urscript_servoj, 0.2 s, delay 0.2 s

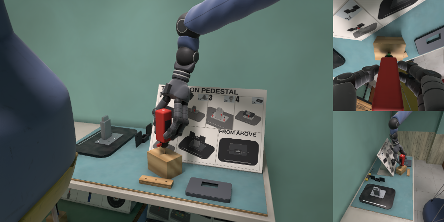R joints 96 46 -114 105 -66 23 -79, 650 -226 982, -31 27 -91, -68 -74 1, 42, tips 0 -32 176, 15 31 178, -15 32 178. Torso joints 831. Base. Camera -116 -339 1290, 95 13 -29, 13 -99 -1
servoj([1.6802, 0.8090, -1.9896, 1.8363, -1.1583, 0.3948, -1.3759])
rq_move(185)
set_thumb([0.000, -0.032, 0.176])
set_index([0.015, 0.031, 0.178])
set_middle([-0.015, 0.032, 0.178])
set_torso([0.831])
set_base([0.000, 0.000, 0.0000])

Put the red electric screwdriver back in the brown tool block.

servoj([1.6970, 0.8298, -1.9921, 1.8037, -1.1789, 0.4066, -1.4031])
rq_move(103)
set_thumb([0.000, -0.059, 0.176])
set_index([0.015, 0.057, 0.178])
set_middle([-0.015, 0.059, 0.178])
set_base([0.000, 0.000, 0.0003])
